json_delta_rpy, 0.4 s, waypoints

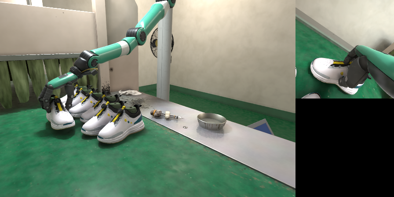R 796 -463 80, 16 -16 -97, 69 -69 22, 51, tips 22 19 153, 30 91 154, 6 89 154. Camera 1501 1 353, -95 -8 -29, -9 100 0

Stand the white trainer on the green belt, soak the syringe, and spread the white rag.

{"arm": {"position": {"x": 1.9, "y": 1.8, "z": 2.0}, "rotation": {"roll": 0.0, "pitch": -0.3, "yaw": 0.0}, "grip": 0.31, "thumb": {"thumb_x": 2.2, "thumb_y": 32.3, "thumb_z": -6.9}, "index": {"index_x": -0.3, "index_y": -20.0, "index_z": -4.6}, "middle": {"middle_x": 0.2, "middle_y": -9.9, "middle_z": -3.0}}}
